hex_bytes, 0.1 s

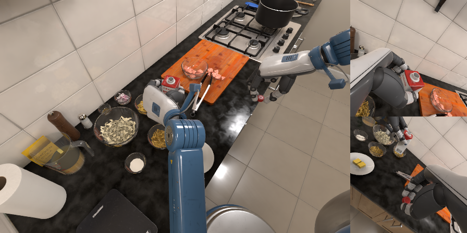R 319 499 436, 0 100 0, -87 0 50, 18, tips 21 45 177, 33 84 178, 9 85 178, -15 61 79, -31 60 72. L -18 482 469, 30 46 83, 94 0 -34, 48, tips 21 -31 176, 30 -99 178, 6 -100 178, -18 -100 173, -40 -97 155. Camera 693, 0 82 57, 100 0 0

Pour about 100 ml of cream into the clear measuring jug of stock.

8007FE7F9800800800F9B8008008008008008008008008008008008008008008007E37447968C07DF7A7C27800800800800800800800800800800800800800800800
